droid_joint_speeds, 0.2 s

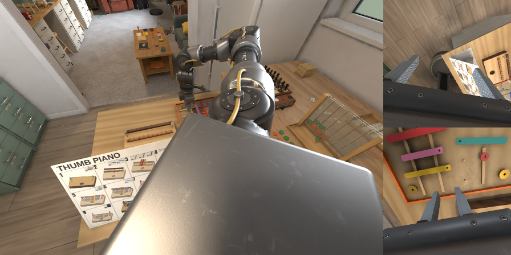R joints 74 85 -95 96 -70 -4 59, 348 -616 882, 0 0 -100, -67 74 0, 30. L joints 127 -10 -140 44 -84 64 130, 624 108 1249, 0 0 -100, 0 -100 0, 110. Torso joints 786. Head -66 52. Camera 81 -69 1475, 25 -56 -79, -91 -41 0

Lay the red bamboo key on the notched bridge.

[-0.09, 0.08, 0.01, -0.08, 0.08, 0.04, 0.55, 0.72, 0.00, 0.00, 0.01, 0.00, 0.00, -0.01, 0.00, 0.00, 0.000, 0.00, 0.00]
